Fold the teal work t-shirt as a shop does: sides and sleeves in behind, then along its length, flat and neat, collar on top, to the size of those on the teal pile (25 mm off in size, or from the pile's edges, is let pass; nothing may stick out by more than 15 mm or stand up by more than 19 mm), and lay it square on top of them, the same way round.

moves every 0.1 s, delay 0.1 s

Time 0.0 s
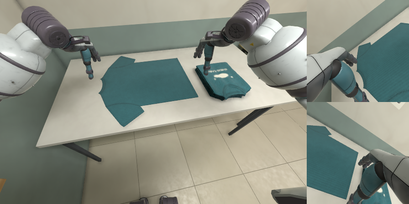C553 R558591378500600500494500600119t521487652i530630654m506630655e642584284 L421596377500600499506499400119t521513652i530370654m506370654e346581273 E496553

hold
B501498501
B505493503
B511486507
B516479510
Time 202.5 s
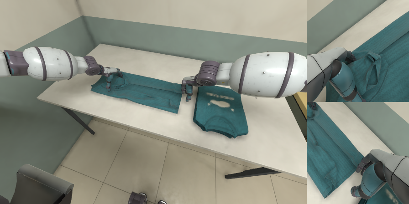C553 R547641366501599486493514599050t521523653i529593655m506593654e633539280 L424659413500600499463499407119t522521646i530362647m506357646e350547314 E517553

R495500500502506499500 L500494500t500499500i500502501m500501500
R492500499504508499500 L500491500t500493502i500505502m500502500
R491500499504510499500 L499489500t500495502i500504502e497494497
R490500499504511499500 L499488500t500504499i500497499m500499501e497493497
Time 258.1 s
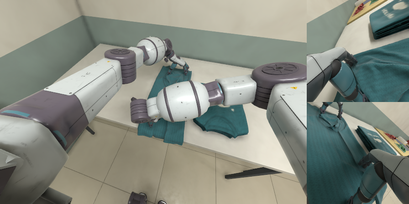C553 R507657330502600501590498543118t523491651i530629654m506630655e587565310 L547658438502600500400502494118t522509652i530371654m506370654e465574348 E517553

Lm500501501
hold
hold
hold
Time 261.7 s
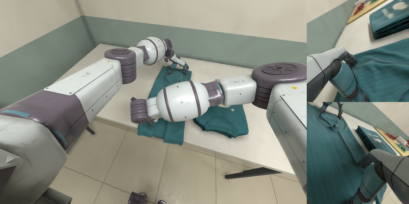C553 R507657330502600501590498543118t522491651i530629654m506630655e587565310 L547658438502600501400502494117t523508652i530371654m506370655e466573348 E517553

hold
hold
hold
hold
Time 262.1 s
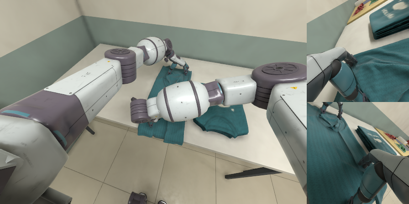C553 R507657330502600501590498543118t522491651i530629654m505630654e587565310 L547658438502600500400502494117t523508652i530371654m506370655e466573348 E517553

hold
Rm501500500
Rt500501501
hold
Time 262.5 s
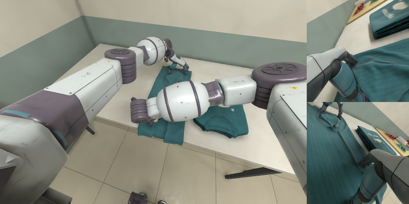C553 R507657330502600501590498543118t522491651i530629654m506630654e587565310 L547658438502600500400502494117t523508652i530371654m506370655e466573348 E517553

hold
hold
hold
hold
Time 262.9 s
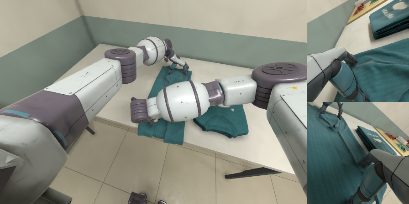C553 R507657330502600501591498542118t522492652i530629654m506630654e587565310 L547658438502600501400502494117t523508652i530371654m506370655e466573348 E517553

R500498500t501500500 L499499501
R500495500 L499496501
R500492501m499500500e499490502 L499492501m499500500
R500491500t499496500e497484504 L500490500t500502500m500499500
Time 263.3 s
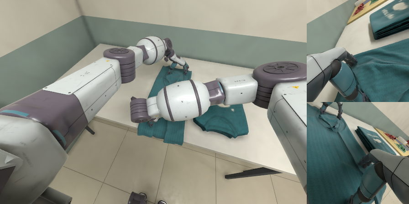C553 R507655330502600501591498542117t523492652i530629654m506630654e587563311 L546656438502600500400502494117t523508652i530371654m506371655e464573348 E517553

R499489500t499495500e497481505 L500488500t499504500
R499489500e497482504 L500489499t499504500
R500487500m501500500e499485502 L500487500t499503500
R501486500t500501500i500499500m501498500 L500486500
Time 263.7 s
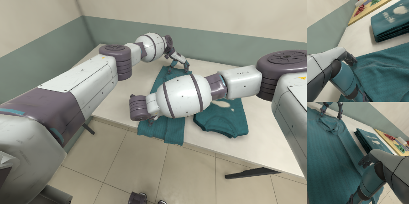C553 R507650330502600501590498543119t522487652i530629654m505630654e587556312 L547651439502600501400502494119t522513652i530371654m506370655e461570350 E517553

R500486500t499500500m500499500 L500487499
R500485501t500501500m500499500e499482503 L500485500t500499500i500501500m500501500
R501484500e500479503 L498483499
R503483499t500502501i500499501m500499500 L496483496500498499500t500499500
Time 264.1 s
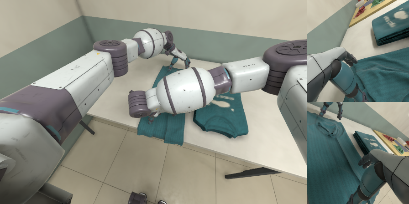C553 R508643330502600501590498543119t522488652i530628654m506629654e587549313 L546644438502600501400502494119t522512652i530372654m506371655e456566351 E517553

R507481499499498500500 L492481490500495498500i500501501m500502500e459484506
R511480499499496500500t500502501i500497501m500497500 L488479484500492498500t500497501i500503501m500504500e446479505
R515480498500495501500 L483479476500489497500m500503500e437476502
R519481497500494501500t500503500m500499500e521471490 L479481470500487496500t500495501i500503500m500501500e434473498
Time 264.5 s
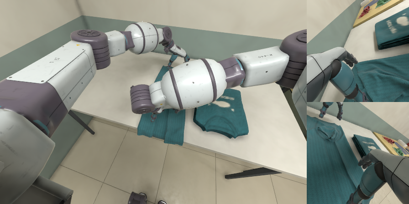C553 R512635329501600501588499547116t522490653i530625655m506626654e593542310 L541636431504600502402504482116t522510653i530374655m506374655e434557353 E517553

R523479497500493500500t500503500i500497500m500497500e517452489 L477479466501485495500i500503500m500503500e435466494
R524480496499493500500t500503501i500498500m500498500e518451487 L476481462501484495500t499496501m500501500e442460491
R523482496499493501500t500502500m500498500e524466483 L477483464501485496500t499498500i500502500m500502500
R522484497499494501500t500503500i500498500m500496500 L480487467500487496500t500498500i500503500m500504500e462468489
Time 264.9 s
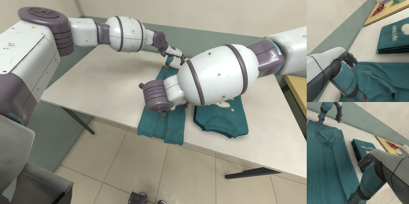C553 R523627328500600500582500557111t522492654i530623655m506624654e603524305 L531628417509599506409511460109t521506654i530378655m506376655e410539351 E517553

R522486498500495500500t500504500i500499500m500499500 L483489469500487496500t500498500i500502500m500501500e464486488
R521487499500495500500t500498500m500499500 L483491469500487497500t500501500m500501500e465498487
R520486499499494500500t499500500i500498500m500497500 L483490469501487497500t500497500i500503500m500503500
R521485498500494500500t500503500i500496500m500495500 L484490468502487497500i500504500m500505500
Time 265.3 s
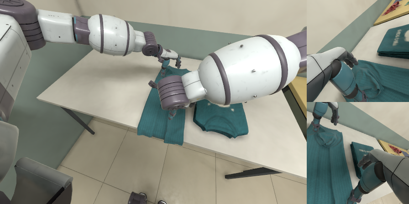C553 R532621327500600500577500564107t522494654i530621655m506621654e613517296 L524623403513599510420517443105t521504654i530381655m506378655e393537345 E517553

R522486497500495500500t500506499m500495500 L486491467503487497500i500504500m500505500
R522486497500496499500t500502499i500497499m500495500 L488492468503487496500t500497500i500503500m500505500
R522487498501496499500t500502499i500497499m500496500 L489493469504487496500t500501500i499500500m500500499e477517487
R522489499501495499500t500504500i500496500m500496500 L488494470504488497500t500497500i500503500m500501500e483513489
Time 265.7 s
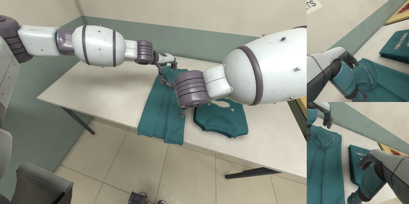C553 R541614326501600501572499569096t522499653i530616654m506615654e623512285 L518619389517597518434524429096t522501654i530385655m506384654e381546339 E517553

R522489499501496499500t500504500i500498500m500499500 L489494470505489497500t500500499i500502500m500502500e485514490
R520489498502496499500t500501500i500498500 L489495471505489497500t500497500i500504500m500505501e489513492
R519491498501496499500t500503500i500496500m500497500 L490497472505489497500t500496500i500504500m500505500e493513494
R519491499501497499500t500502500i500498500m500499500 L491497474505490498500t500495500i500504500m500505500e496512496
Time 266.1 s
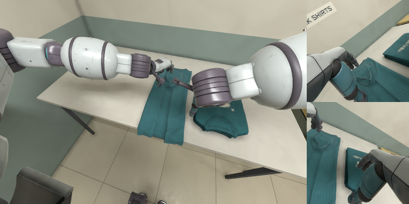C553 R550610325502600503567497574090t522503653i529612654m506613654e632509275 L513616376518594528448534421089t522498653i530389655m506388655e375552335 E517553

R518492499501497499500t500506500i500497500m500498500 L492499475505491498500t500496500i500503500m500504500e499512498
R517494499502497498500t500502500i500497500m500498500 L492501477504491498500t500496500i500503500m500503500e500512499
R516494500502497498500t500504500i500496500m500495500 L493500478504492499500t500498500i500502500m500501500e504511501
R514495499501498499500m500499500 L494500480504492499500t500501500i501500500e506511502
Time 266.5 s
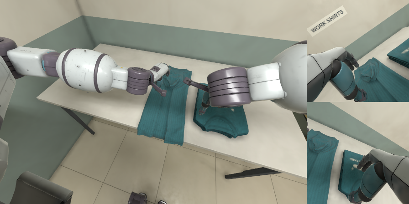C553 R558606325504600505564493577082t522507653i529608654m506610654e638507265 L509614366518591537460541418081t522493653i530392655m506392655e374556333 E517553

R513496499501498499500t499500500m500499500 L495502482504493499500t500498500i500502500m500502500e507512503
R511496499t500502500i500498500m500497500 L496502486503494499500i500501500m500501500e507510503
R509498499501499499500t500503500i500497500m500498500 L497504487502495500500t499500500e507509503
R506497500t500501500i500499500m500499500 L498502492502497501500t500498500i500501500m500501500
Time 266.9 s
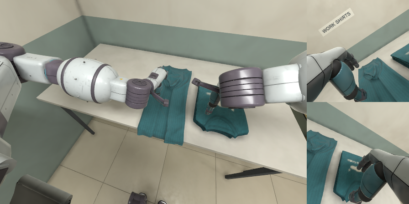C553 R563605325505600507562492578077t522509653i529606654m506607654e641507259 L507615359517589543469546417078t522492653i530393655m506393655e376561334 E517553

Rt500501500m500499500 Lt500497500i500502500
Lt500501500i500501500
Lt499500500
Lt500499500m500501500
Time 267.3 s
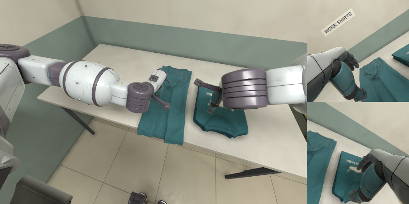C553 R564605325505600507562491578075t522510653i529605654m506606654e642507259 L507615359516588544470547417077t521492653i530395655m506393655e377562334 E517553

E491499
E472497
E444494
E415491
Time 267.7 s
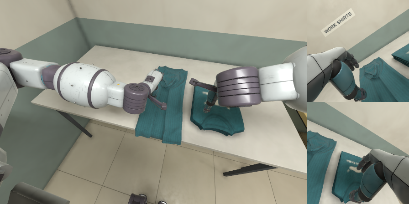C553 R554605331505600507554491584075t522510653i529605654m506606654e638507273 L494615359511588546478547414075t521490653i530395655m506394655e367562322 E511553

E387488
E364486
E348484
E339483
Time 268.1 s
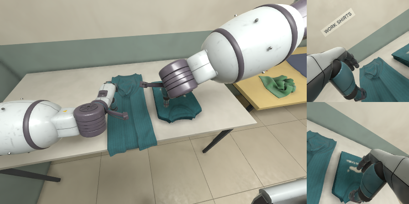C550 R494606346500600509502491600075t522510653i529605654m506606654e596508341 L428616339486588545526547415075t521490653i530395655m506394655e339563242 E480549

E338483
E344484
E358485
E378487
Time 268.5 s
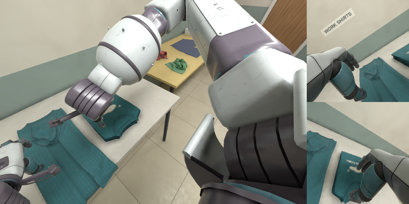C545 R421608319495600507439491578075t522510653i529605654m506606654e503510379 L374618271461588526573547451075t521490653i530395655m506394655e368564140 E441545

E405490
E436493
hold
hold
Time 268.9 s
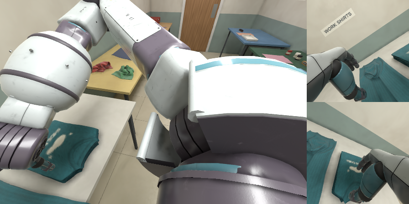C543 R396608288493600505416491553075t522510653i529605654m506606654e453510373 L368619228454588511586547478075t521490653i530395655m506394655e405565102 E421543

hold
hold
hold
hold
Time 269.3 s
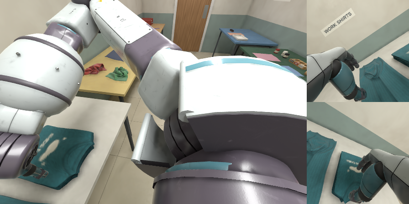C543 R395608287493600505415491552075t522510653i529605654m506606654e451510372 L368619226454588510586547480075t521490653i530395655m506394655e407565100 E420543

hold
E506500
E523502
E551504
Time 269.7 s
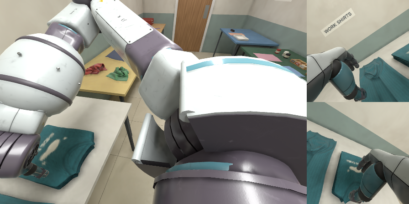C543 R397608290493600505417491554075t522510653i529605654m506606654e455510373 L368619230455588512585547477075t521490653i530395655m506394655e404565103 E422543

E583506
E612508
E635510
E649511
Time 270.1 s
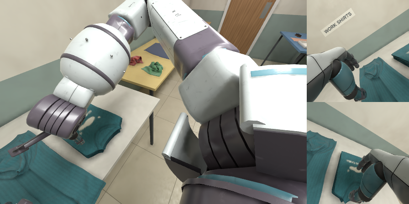C545 R430608326495600507447491584075t522510653i529605654m506606654e518510377 L379618283464588529568547444075t521490653i530395655m506394655e359565153 E447545

E654511
E649510
E634509
E610508
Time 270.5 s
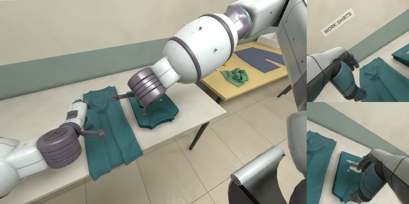C548 R501607346501600509509491599075t522510653i529605654m506606654e603509334 L435617343489588546520547414075t521490653i530395655m506394655e340564252 E484547

E579506
E546504
hold
hold
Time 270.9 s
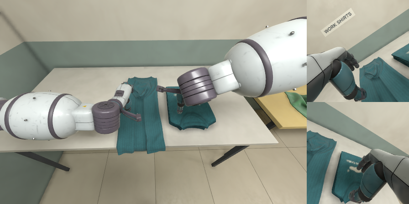C549 R532606340503600508535491593075t522510653i529605654m506606654e627508301 L467617355502588547496547412075t521490653i530395655m506394655e351563293 E500549

hold
hold
hold
hold
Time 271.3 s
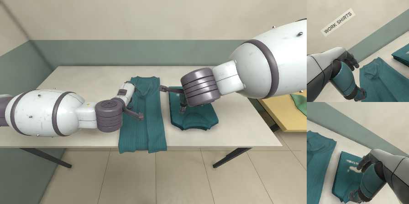C549 R533606340503600508536491593075t522510653i529605654m506606654e627508300 L468617356502588547495547412075t521490653i530395655m506394655e352563294 E500549

B499500500
B492501500
R500500500 B481503500
B468505500
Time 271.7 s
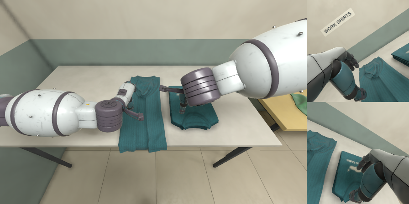C549 R533607339503600507536492593075t522510653i529605654m506606654e627508298 L468617355502589546495546411075t521490653i530395655m506394655e352563292 E500549

B457507500
B448508500
B442509500
B439509500
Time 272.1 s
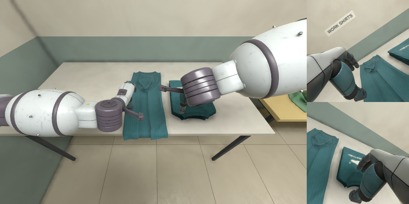C549 R533606340503600508536491593075t522510653i529605654m506606654e627508300 L468617356502588547495547412075t521490653i530395655m506394655e352563294 E500549

B439509500
B441509500
B447509500
B455507501
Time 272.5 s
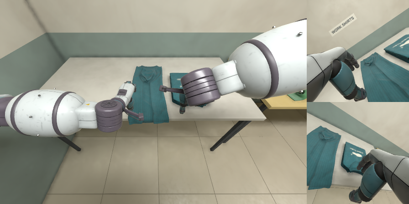C549 R533606340503600508536491593075t522510653i529605654m506606654e627508301 L468616356502588547495547412075t521490653i530395655m506394655e352563295 E500549

B465505501
B477503500
B490502499
hold
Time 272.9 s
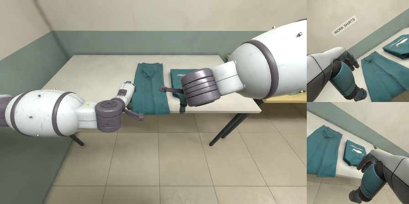C549 R533606340503600509536491593075t522510653i529605654m506606654e627509301 L468616356502588547495547412075t521490653i530395655m506394655e352563296 E500549

hold
hold
hold
hold
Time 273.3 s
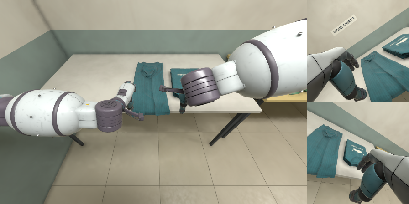C549 R533607340503600508536491593075t522510653i529605654m506606654e627508300 L468617356502588547495547412075t521490653i530395655m506394655e352563294 E500549

hold
hold
hold
hold
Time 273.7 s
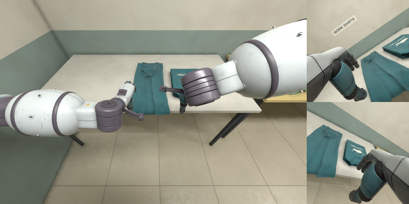C549 R533606340503600508536491593075t522510653i529605654m506606654e627508300 L468617356502588547495547412075t521490653i530395655m506394655e352563294 E500549

L499506495503500499500i500499500
L498513490505500498500t500501500m500499500
L497520488507501498500
L497523487509501498500i500499500e496520488
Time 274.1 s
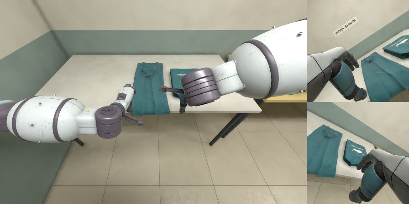C549 R533606340503600508536491593075t522510653i529605654m506606654e627508300 L468621353504585552496553415076t521490653i530394655m506394655e351568291 E500549

L496526485511501497500m500499500e497522487
L496529484512501497500t500501500i500499500m500499500e497525485
L496531484512501497500i500499500e499527485
L497531485512501497500t500501500i500499500m500499500e501526486
